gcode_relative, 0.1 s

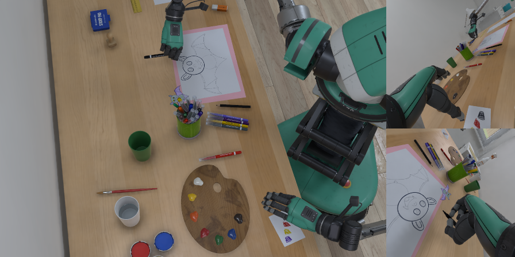R 252 -628 74, 19 -19 -96, 76 65 2, 0, tips 18 35 107, 19 54 108, 6 44 66, -10 42 59, -22 41 53. L 557 -18 110, 0 -50 -87, 0 87 -50, 96, tips 15 12 123, 21 -106 124, 4 -106 125, -13 -107 122, -28 -104 102. Camera 1096 22 1496, -39 -26 -88, -55 84 0

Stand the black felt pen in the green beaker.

T1 G91 G1 X10.3 Y-1.4 Z12.9 A1.7 B1.9 C-1.8 S0.0
